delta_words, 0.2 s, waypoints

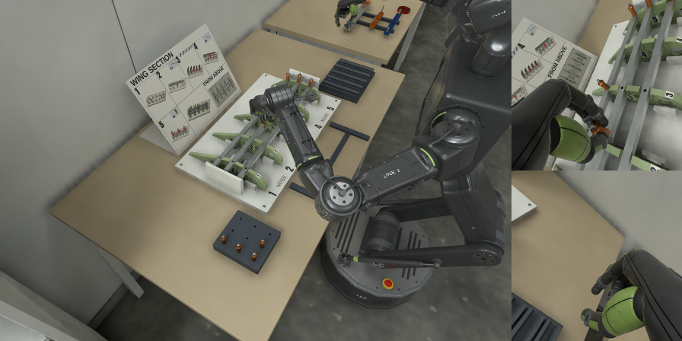R 365 700 1326, 0 100 -1, -90 0 44, 11, tips 15 28 125, 15 65 126, 7 43 74, -10 40 66, -22 39 60. L 36 738 780, -6 100 5, 26 6 -96, 5, tips 15 -37 124, 23 -56 125, 7 -58 125, -10 -43 56, -22 -42 51. Base. Camera 884, 0 78 62, 100 0 0

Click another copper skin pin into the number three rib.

R open 1t500500500i500500500m499501500r500500500l501500500 L right 20 away 90 tipaway 0 close 5t500493498i499503499m500504498r500500500l501501501 B500500500
